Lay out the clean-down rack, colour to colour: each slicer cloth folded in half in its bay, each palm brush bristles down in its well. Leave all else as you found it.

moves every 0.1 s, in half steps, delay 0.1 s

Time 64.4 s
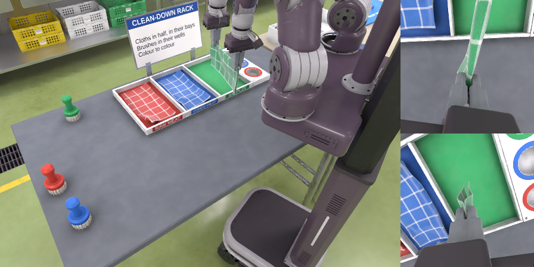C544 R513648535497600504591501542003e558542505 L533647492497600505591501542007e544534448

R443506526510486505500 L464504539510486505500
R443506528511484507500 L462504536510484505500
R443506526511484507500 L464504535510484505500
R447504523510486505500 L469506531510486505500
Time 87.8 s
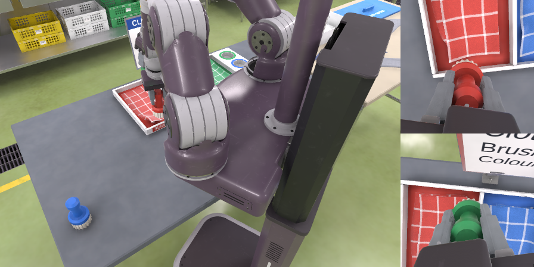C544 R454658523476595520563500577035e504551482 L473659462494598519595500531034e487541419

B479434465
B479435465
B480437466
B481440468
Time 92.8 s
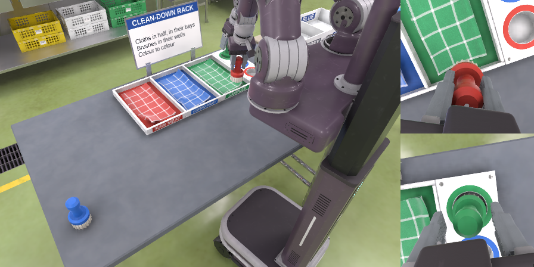C544 R534666572481595524579500562062e571556524 L539659511498598520599500510034e543541466

R512446485
R511452487
R519460490
R531466491498504498500
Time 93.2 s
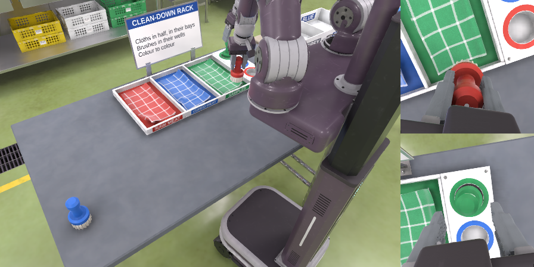C544 R537656570481595524579500562062e575547521 L539659511498598520599500510034e543541466

R547470493496508498500
R561474494496512498500
R571474493494516495500
R579474490492520495500
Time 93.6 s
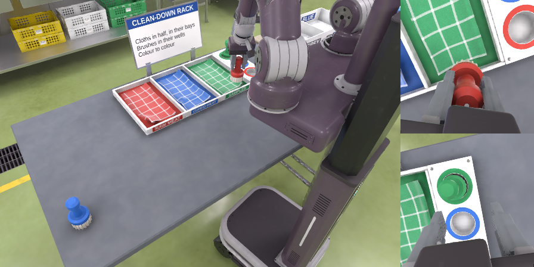C544 R549650569485596523584500555062e582540519 L539659511498598520599500510034e543541466

R588474485492520495500 L502498500
R594476481490522495500 L505496507
R597480479491522493500 L514496518500502500500
R594486483491522493500 L523496526500504500500
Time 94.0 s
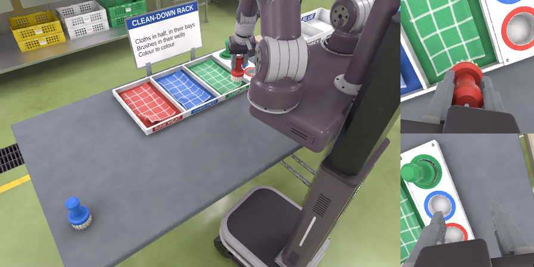C544 R569645565491598519591501541062e592533517 L540658513498598520600500510034e544542466

R592488481490520495500 L531498535502504500500
R591490471490520495500 L538498546502504500500
R591492459490520495500 L541500548500504500500
R592494445488522495500 L542500544500506500500
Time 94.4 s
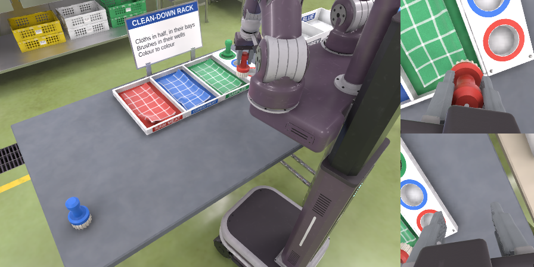C544 R588644560496599513596501527062e601528515 L548659522498598520600501507034e549546470

R593494435488522497500 L540500544502506498500
R594494429488522497500 L540500546502506498500
R587494430488520497500 L538502546
R573496437488518497500 L534502542502504500500
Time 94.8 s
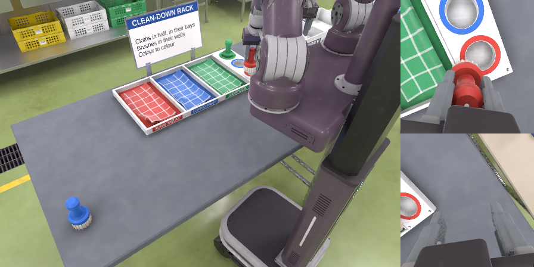C544 R608643546498600505599501512062e611524510 L557659533499598520600500503034e554552474

R553498449490514495500 L525502531502504500500
R536498461494510495500 L516502520
R523498474496506498500 L507506509
L502512500
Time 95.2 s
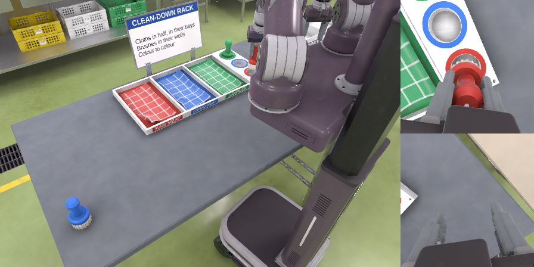C544 R616642538500600501600500504062e616522507 L560661538499598520600500501034e556557476

R502498496 L500516498
L500516500
L498510500
L498504498
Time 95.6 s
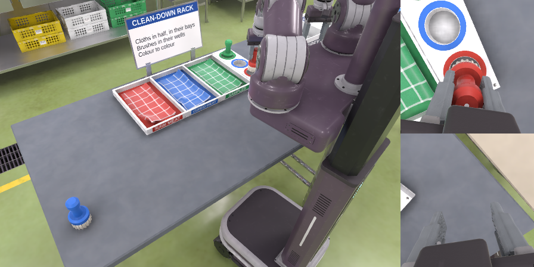C544 R616642538500600500600500504062e616522507 L560664538500598520600500501034e556559477

hold
hold
hold
L502500496
L502504496
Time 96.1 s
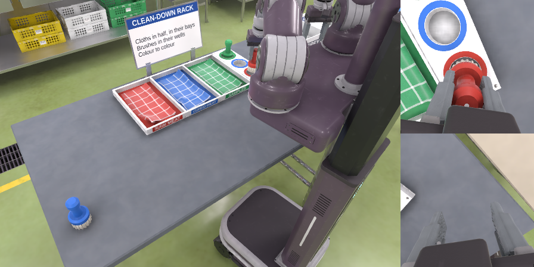C544 R616642538500600500600500504062e616522507 L561665538500598520600500501034e556560477

L502510496
L500512496
L500514496
L500514498
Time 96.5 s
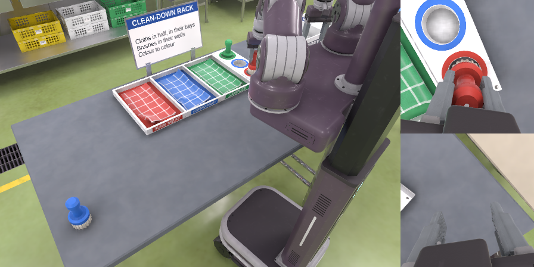C544 R616642538500600500600500504062e616522507 L561668538499598520600500501034e556562478

L500516498
L498518498
L498516498
L498514496
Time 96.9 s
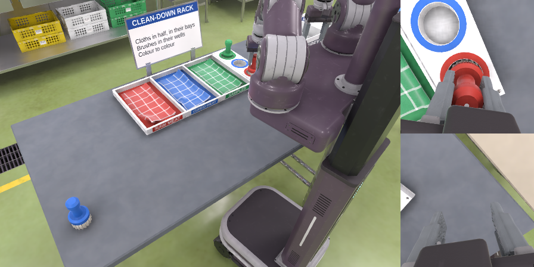C544 R616642538500600500600500504062e616522507 L561672538500598520600500501034e556565479

L500510496
L500506498
hold
hold
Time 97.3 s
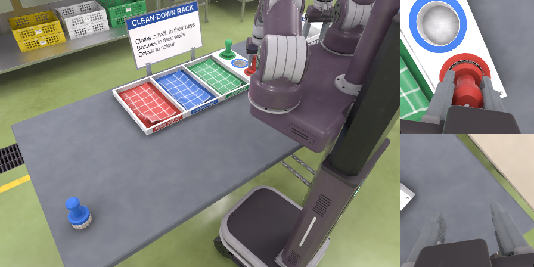C544 R616642538500600500600500504062e616522507 L561673538500598521600500501034e556566479

L498508498500500500528
hold
L500504496
hold
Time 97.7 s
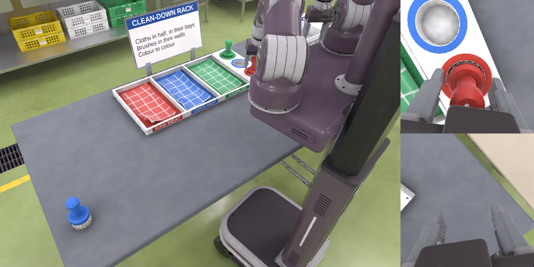C544 R616643538500600500600500504062e616522507 L560674538500598521600500501062e556567479

hold
L500494498
L500492498
L500482496
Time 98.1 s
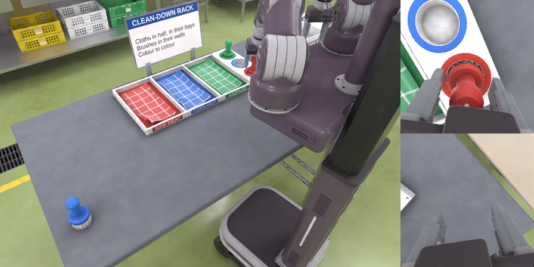C544 R616642538500600500600500504062e616522507 L561673538500598521600500501062e556566479

L501468494
L503450490
L503438486
L502440484
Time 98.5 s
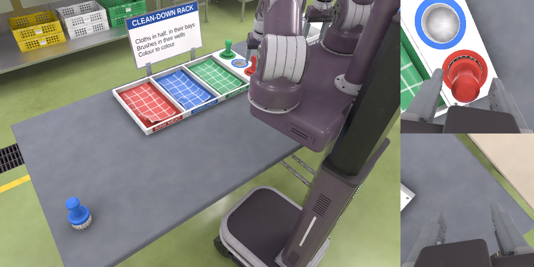C544 R616642538500600500600500504062e616522507 L561664537500598521600500501062e556558476

L498448484
L488460481
L476470480498496500500
L460474476498492500500
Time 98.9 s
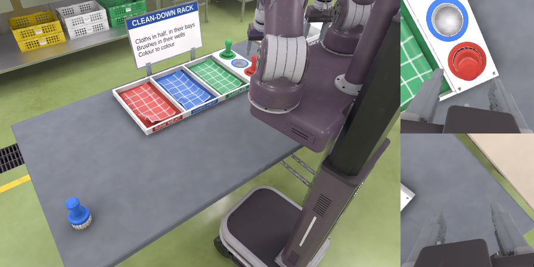C544 R617642538500600500600500504062e616522507 L558655533499598521600500502062e555549472

L444476472500490500500
L433480467502486500500
L425484462500484500500
L422486460500482502500
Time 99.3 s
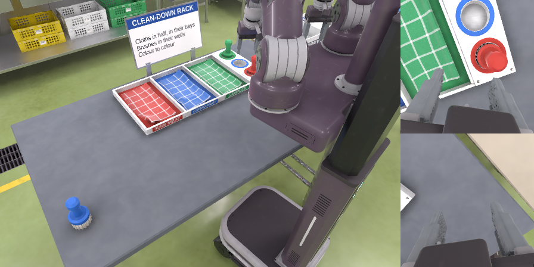C544 R616642538500600500600500504062e616522507 L545651527498598521599499512062e547543468

L420486460500482502500
L420486458500482500500
L420488456502482500500
L424494454502482502500
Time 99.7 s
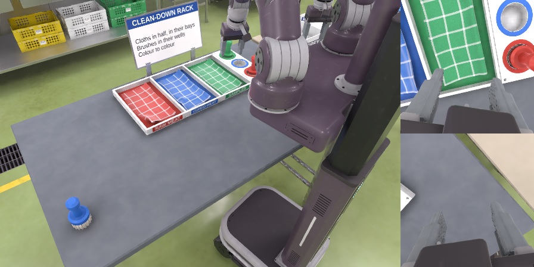C544 R616642538500600500600500504062e616522507 L528648518495597522597499525062e538538463

L426498456500480502500
L424498454500480502500
L421498450500480502500
L419498446500478502500
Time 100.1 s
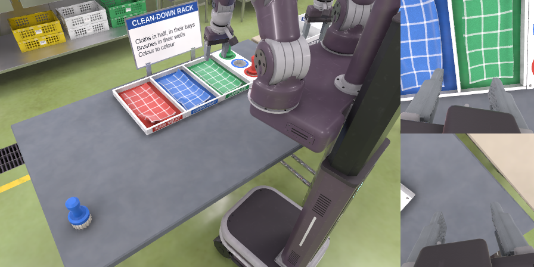C544 R616642538500600500600500504062e616522507 L511648509491597521592500539062e530535458

L419496444502478502500
L419496442502478502500
L420498438500476502500
L422498434500476502500
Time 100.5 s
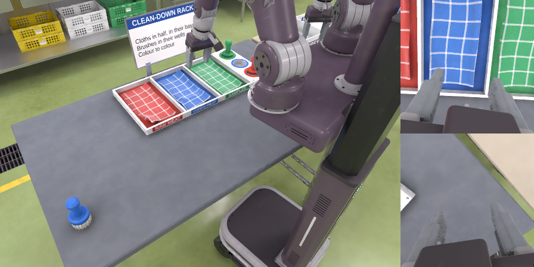C544 R616642538500600500600500504062e616522507 L494648497487597521584500554062e521534452

L424498432500476502500
L428496433502476502500
L433498431502476502500
L435500431500478502500
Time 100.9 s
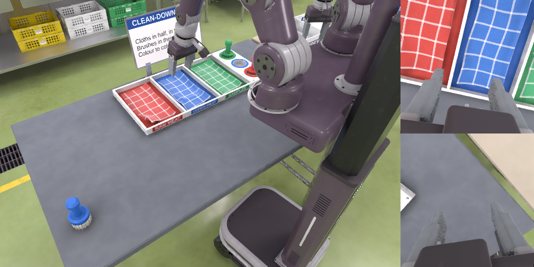C544 R616642538500600500600500504062e616522507 L479647483483597519574499568062e513532444

L434502433500478502500
L434502433500478502500
L435502429500478502500
L435500427500478502500
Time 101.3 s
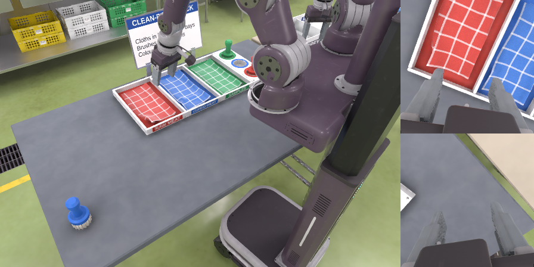C544 R616642538500600500600500504062e616522507 L465648469480596517562500578062e505533437

L435496425500476502500
L439494424500476502500
L443494424500478502500
L445496424500478502500
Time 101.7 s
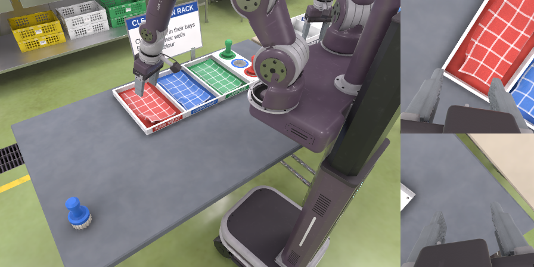C544 R616642538500600500600500504062e616522507 L453647453476596514548499588062e499533428

L445498424500478502500
L447500424500478502500
L451500425500478502500
L457498423498478502500
